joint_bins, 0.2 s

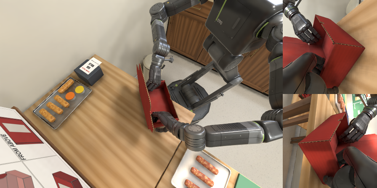R joints 65 18 -82 92 40 -46 -16, 521 84 895, 58 -2 -81, 6 100 2, 4, tips 15 35 124, 23 54 125, 4 54 124, -13 53 121, -27 53 109. L joints 59 57 -65 76 118 -55 -113, 557 303 897, 55 -12 -83, 18 98 -2, 32, tips 15 -23 124, 21 -70 125, 4 -70 125, -13 -71 121, -27 -73 109. Torso joints 322. Base. Camera 682 444 1539, -15 -45 -88, -94 34 -1

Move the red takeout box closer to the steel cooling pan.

128 128 128 128 128 128 128 0 128 128 128 128 127 127 128 128 128 128 128 128 128 128 128 123 137 127 144 124 141 141 85 128 128 128 128 128 128 128 128 128 128 128 128 128 128 128 128 128 128 128
